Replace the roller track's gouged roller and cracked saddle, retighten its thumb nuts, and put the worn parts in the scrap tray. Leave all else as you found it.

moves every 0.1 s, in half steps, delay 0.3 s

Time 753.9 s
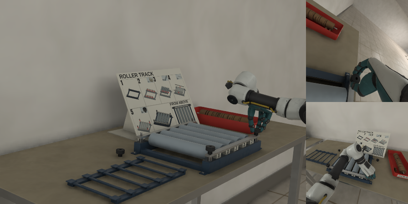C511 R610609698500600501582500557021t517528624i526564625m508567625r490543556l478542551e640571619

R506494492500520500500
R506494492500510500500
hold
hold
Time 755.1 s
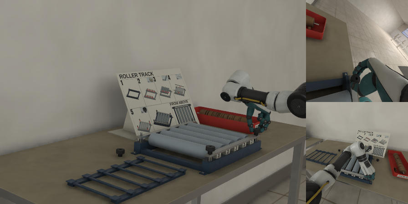C511 R610609698500600500596500528021t517528624i525563625m508566625r490543556l478542551e630564621

Rt500511497i499495499m499494498
Rt500499500i500501500m501501500
Rt500497500i500503500m501503500
Rt500496500i500505500m501505500
R502496493t498489499i500514500m500512500r500498504l500499504
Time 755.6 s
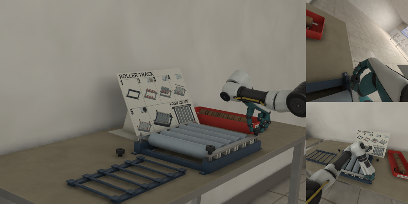C511 R610609698500600500596500528022t517527624i525564625m507566625r490543556l478542551e629563621

Rt497489499i499512500m499509500r500499504l500499503
R499498496500500500500t497493500i498507500m498505500r500498507l501498506
Rt499499500l500500503
R501496498t500502500r500500504l500500503
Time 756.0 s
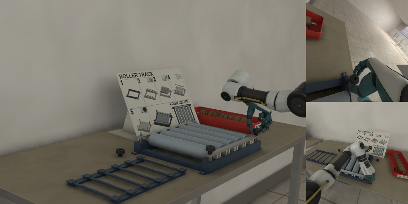C511 R611609697500600500596500527036t517521624i526571625m508573625r490542557l478541551e630563621

R501494498500498500500t500502500r500500502l500500502
R503494497500484500500r500500502
R501496498500468500500
R503498497500446500500r500500501l500500501
